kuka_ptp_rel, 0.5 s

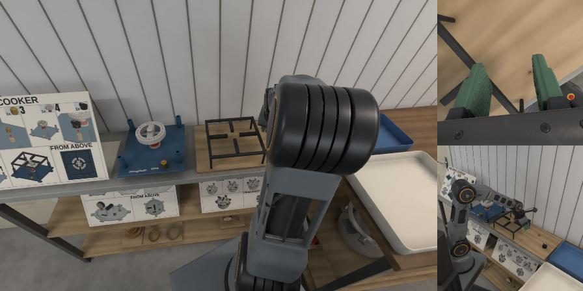R joints 38 7 118 -9 31 19, 406 -287 919, 28 -32 -90, -76 -65 0, 47. Torso joints 380. Base. Head -27 47. Camera 11 130 1408, 61 -31 -73, -45 -89 0

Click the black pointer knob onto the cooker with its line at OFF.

PTP_REL {A1 13.73, A2 7.33, A3 -6.27, A4 4.43, A5 -2.41, A6 -9.24}
